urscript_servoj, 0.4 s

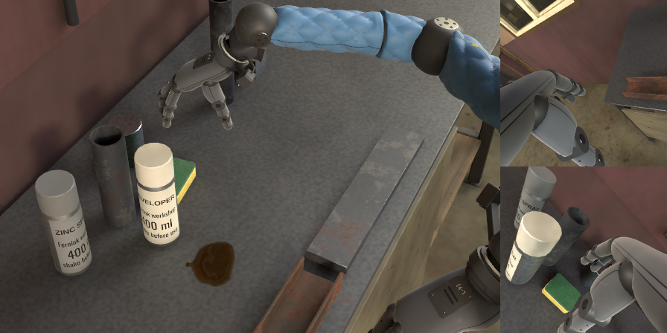R joints 62 86 -52 76 77 -63 16, 458 -690 201, 0 1 -100, 90 -44 -1, 92, tips 17 -8 124, 29 101 125, 6 101 125, -17 101 121. L joints 122 6 -85 109 86 -96 102, 362 -58 339, 0 0 -100, -100 0 0, 96, tips 17 13 122, 29 -106 124, 6 -107 125, -18 -107 121. Torso joints 555. Camera 681 366 1097, -21 -70 -69, -96 29 0
servoj([1.0886, 1.5094, -0.9158, 1.3246, 1.3371, -1.0971, 0.2856]) # right
rq_move(11) # right
set_thumb([0.017, -0.008, 0.124]) # right
set_index([0.029, 0.101, 0.125]) # right
set_middle([0.006, 0.101, 0.125]) # right
set_ring([-0.017, 0.101, 0.121]) # right
servoj([2.1297, 0.1111, -1.4785, 1.9056, 1.5034, -1.6797, 1.7885]) # left
rq_move(0) # left
set_thumb([0.017, 0.013, 0.122]) # left
set_index([0.029, -0.106, 0.124]) # left
set_middle([0.006, -0.107, 0.125]) # left
set_ring([-0.018, -0.107, 0.121]) # left
set_torso([0.555])

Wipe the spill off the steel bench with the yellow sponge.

servoj([1.1362, 1.3098, -1.0626, 0.9837, 1.2751, -0.9418, 0.2746]) # right
rq_move(10) # right
set_ring([-0.018, 0.101, 0.121]) # right
servoj([2.1345, 0.1115, -1.4734, 1.9019, 1.5092, -1.6834, 1.7844]) # left
set_torso([0.552])
